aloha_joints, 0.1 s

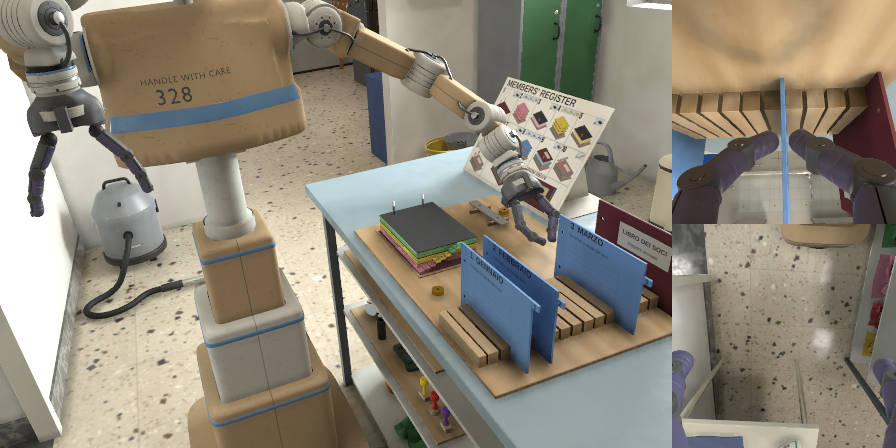R joints 126 8 -126 61 -84 45 45, 470 -217 394, 0 0 -100, 0 100 0, 126, tips 0 -74 146, 0 74 147. L joints -4 60 -9 71 -22 1 -33, 446 593 85, 77 -2 -64, 2 100 0, 6, tips 0 12 146, 0 -11 147. Torso joints 653. Base. Camera 1265 -106 679, -85 26 -46, 34 94 -10
[-0.068, 1.047, -0.156, 1.242, -0.390, 0.020, -0.575, 0.05, 0.000, 0.012, 0.146, 0.000, -0.011, 0.147, 2.205, 0.134, -2.192, 1.071, -1.463, 0.786, 0.777, 1.00, 0.000, -0.074, 0.146, 0.000, 0.074, 0.147, 0.653, 0.000, 0.000, 0.000]

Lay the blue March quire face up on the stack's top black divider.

[-0.047, 1.043, -0.165, 1.232, -0.398, 0.017, -0.579, 0.05, 0.000, 0.012, 0.145, 0.000, -0.012, 0.147, 2.205, 0.133, -2.193, 1.068, -1.463, 0.788, 0.776, 1.00, 0.000, -0.074, 0.146, 0.000, 0.074, 0.147, 0.653, 0.000, 0.000, 0.000]
